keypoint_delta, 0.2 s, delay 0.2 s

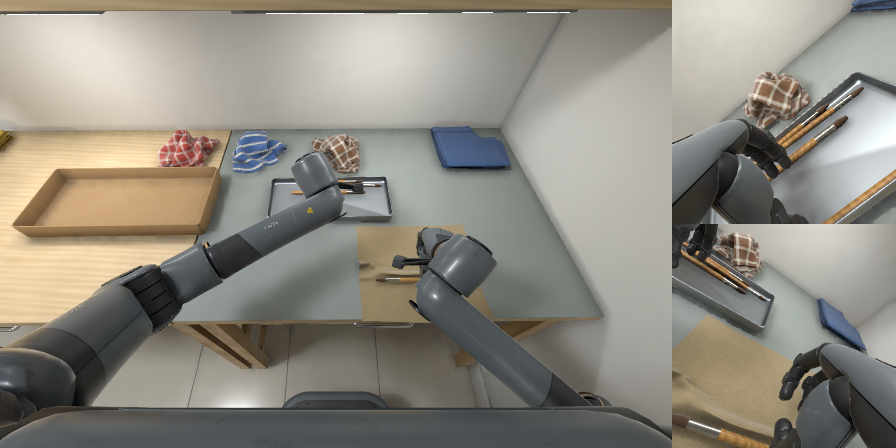R 195 571 304, 0 100 0, 23 0 97, 8, tips 17 29 107, 25 64 109, 6 44 75, -13 40 67. L -26 585 502, 0 100 0, 0 0 -100, 51, tips 17 -13 124, 27 -81 125, 6 -81 125, -13 -40 67. Base. Head 0 54. Camera 630, 0 81 58, 100 0 0

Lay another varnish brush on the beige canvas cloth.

Rt500499501i500499500m500500500r500500500 L499502540501500533501499468t501476496i498516498m500516497r500500497 B500500500
